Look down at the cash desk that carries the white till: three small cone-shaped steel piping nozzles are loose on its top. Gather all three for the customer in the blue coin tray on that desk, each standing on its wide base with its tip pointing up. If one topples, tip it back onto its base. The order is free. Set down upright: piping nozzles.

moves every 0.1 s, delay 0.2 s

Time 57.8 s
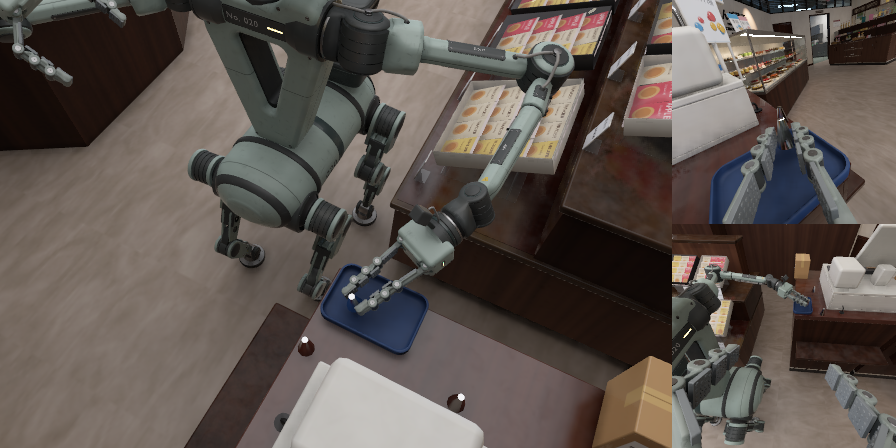C558 R410632408574559468450517415116e335662472 L509690333420523444443500582023e600671441

L500510500
L500510500
L500507500
L500505500
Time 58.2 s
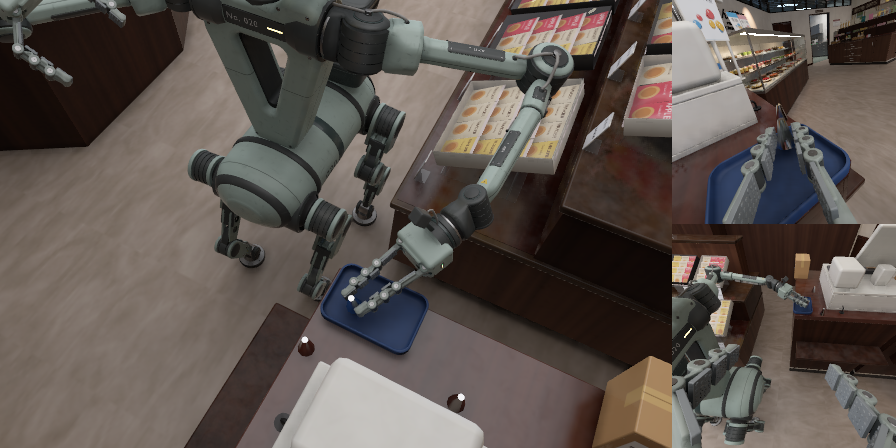C558 R409632408574559468450517415116e335662472 L509693333420523444443500582023e600672441

L500503500500499500519
hold
hold
hold
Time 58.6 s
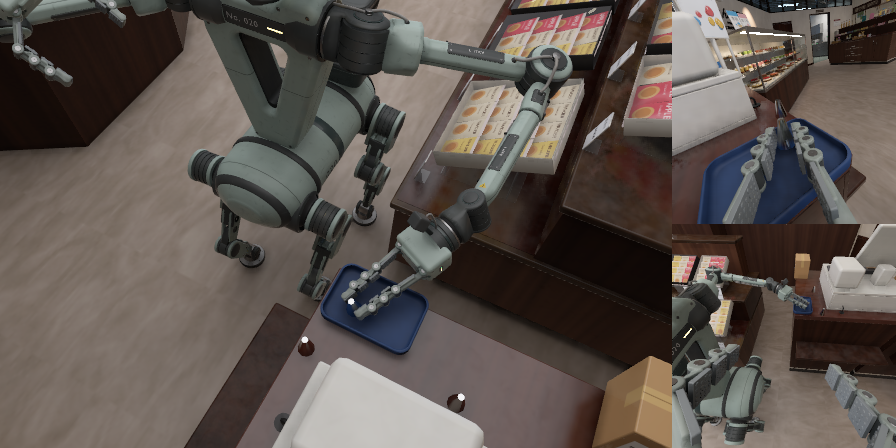C558 R409632408574559468450517415116e335662472 L509695333420523444442500582023e600673441

hold
hold
L500499500
L500494500
L501487500501501499500
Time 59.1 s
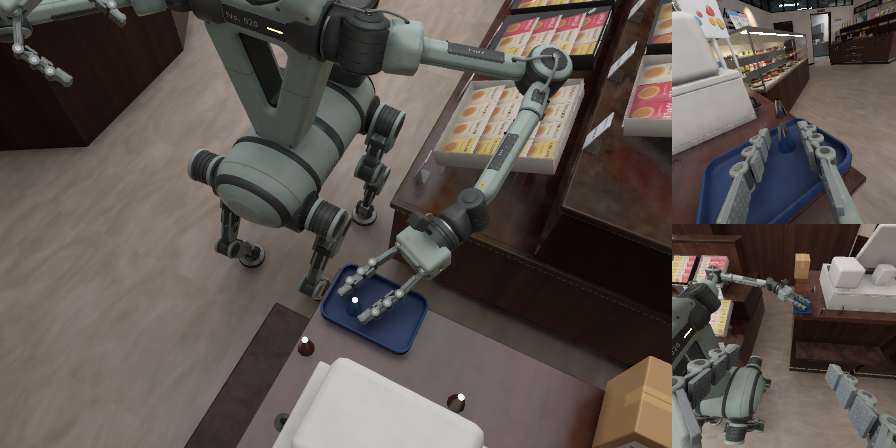C558 R409632408574559468450517415116e335662472 L509695333421523444442500582042e600673441

L502481501504501495500
L502478502507500490500
L502476502509500488500
L502477502509500488500
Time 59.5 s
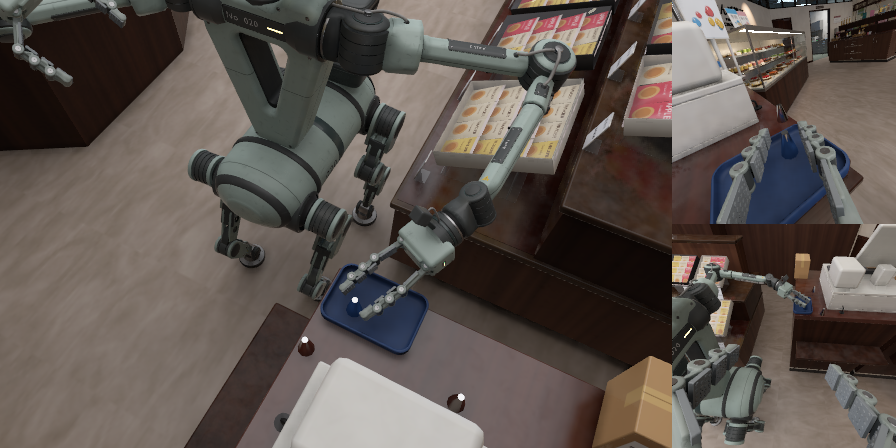C558 R410632408574559468450517415116e335662472 L509690333421527445443500582042e601667440

L502483500506500491500
L501489500503500495500
hold
L500498500
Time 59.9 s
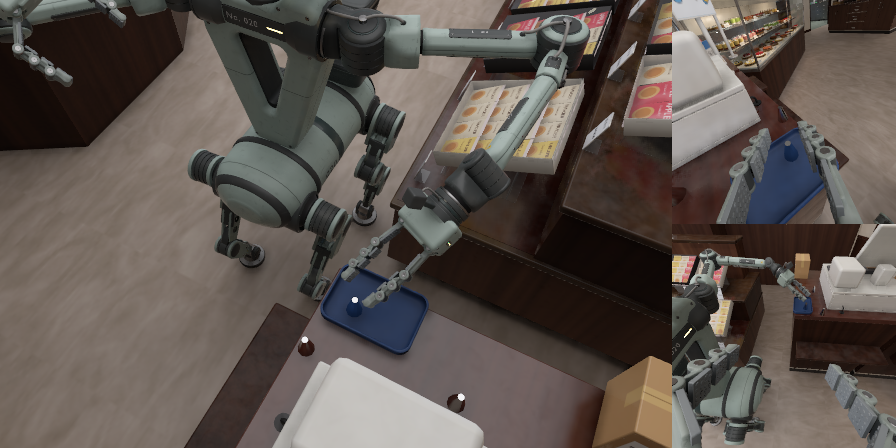C558 R409632408574559468450517415116e335662472 L510681334428547450443500582042e600654437

hold
hold
L498500499502498499500
L496499499503496498500e499497495
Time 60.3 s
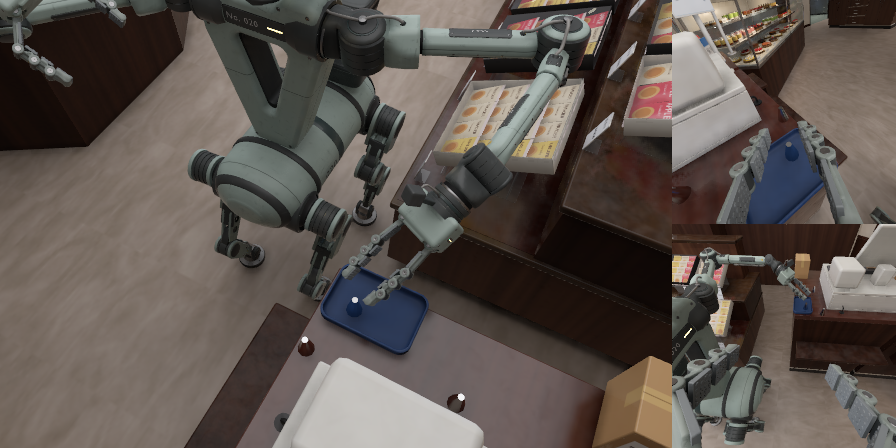C558 R409632408574559468450517415116e335662472 L510679334428548450443500582042e600653436

L493499498505494497500
L491497496507491496500
L489498495509489494500
L487497494510489493500
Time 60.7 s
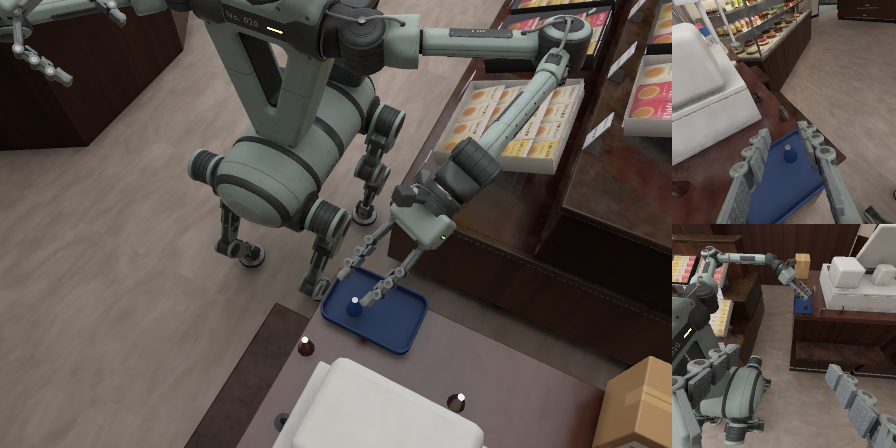C558 R410632408574559468450517415116e335662472 L508679333434554448437497577042e600651434

L488497494510488494500
L489498494510487494509
L489498494510487494500
L489498494510487494500
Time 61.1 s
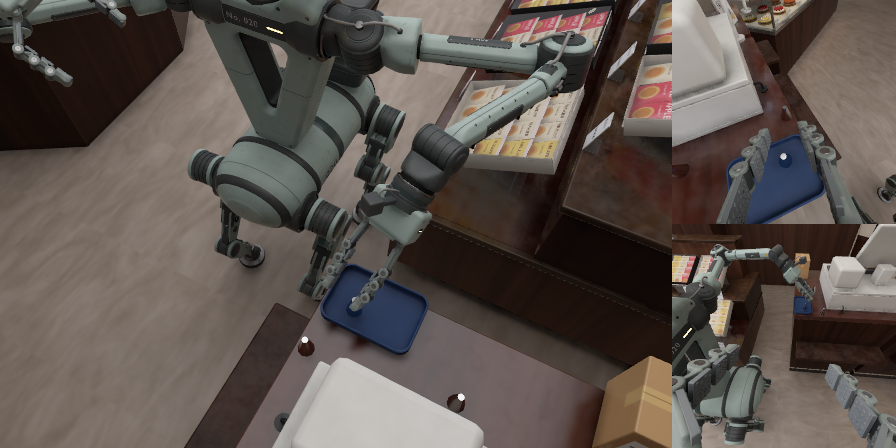C558 R410632408574559468450517415116e335662472 L503678331450568447424494564042e596650422

L490499495510487493500
L491500495511487493500
L491500495511488494500
L491500496510488494500
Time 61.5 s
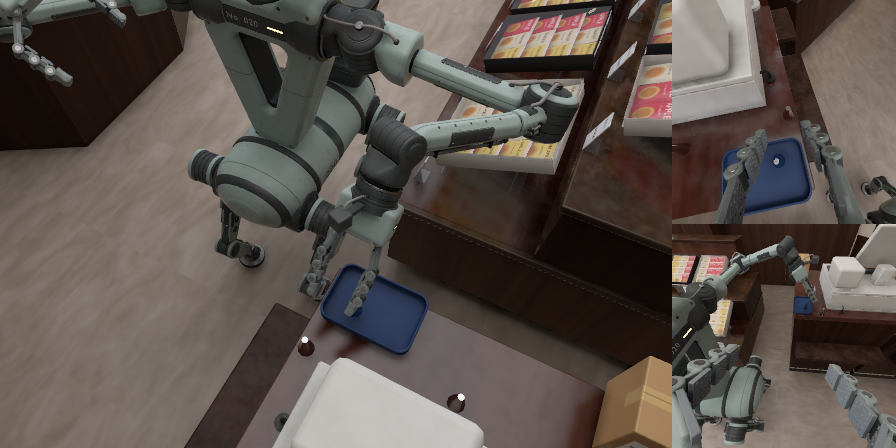C558 R410632408574559468450517415116e335662472 L498677328468581451412493546051e588659401

L491501497510488493500
L491503496510488493500
L487506492507490494500e468499474
L483510489505494496500e475496481
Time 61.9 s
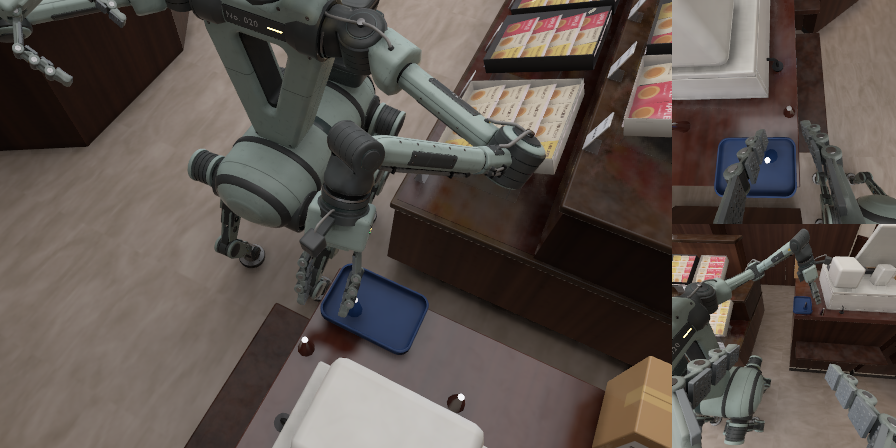C558 R409632408574559468450517415116e335662472 L495677326485590460404496528051e572666383

L487514488502497498500e486500490
L493517490e495502497
L497511495
L499503499
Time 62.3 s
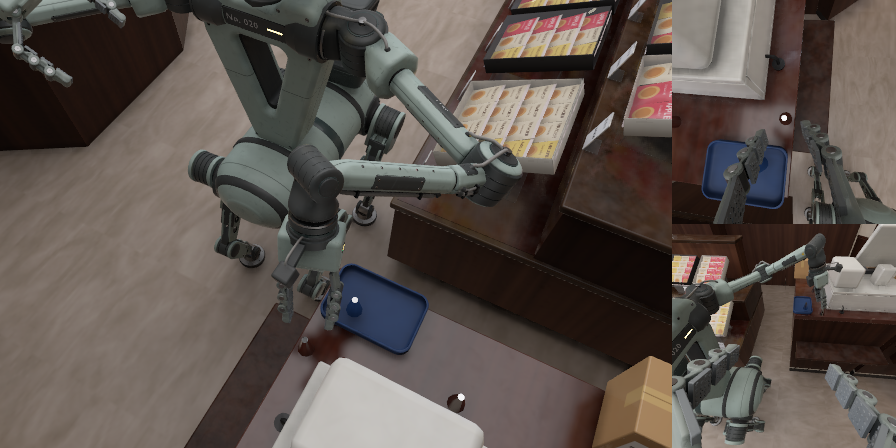C558 R409632408574559468450517415116e335662472 L489682322493594465402500519051e561666375

hold
hold
L499507498
L499515495
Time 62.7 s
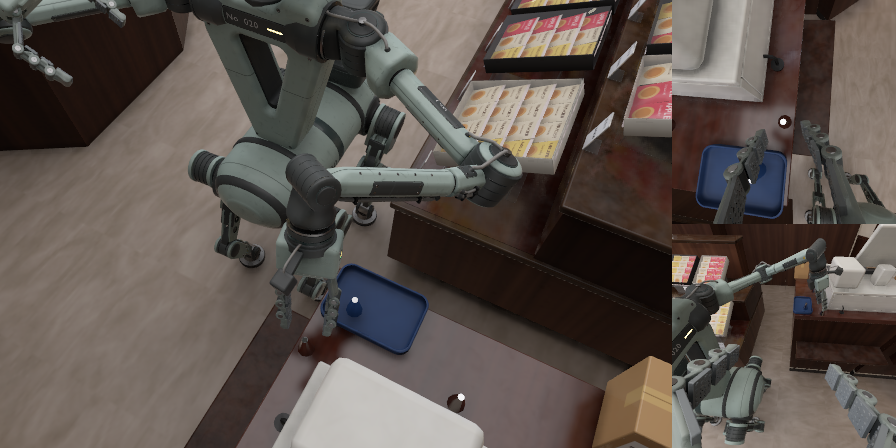C558 R409632408574559468450517415116e335662472 L488684321493593465402500519051e561666375

L499518494
L499517494
L499514495
L499510496
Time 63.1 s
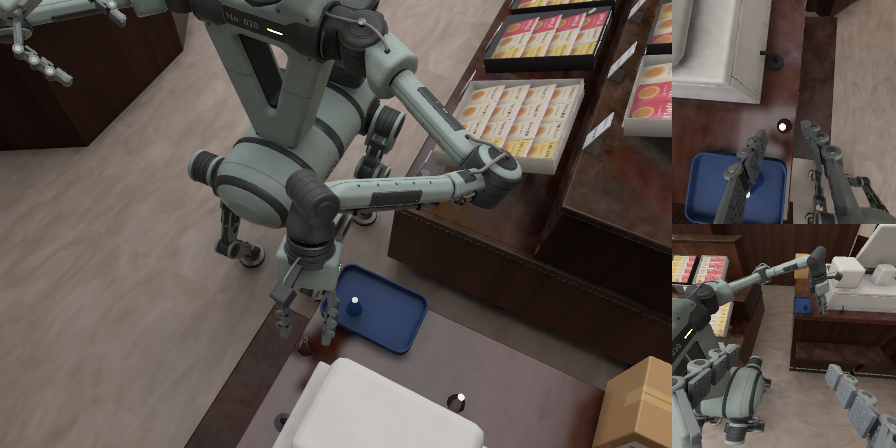C558 R410632408574559468450517415116e335662472 L488690319493593465402500519051e562668375

L500505498
hold
hold
L500500500500500500461
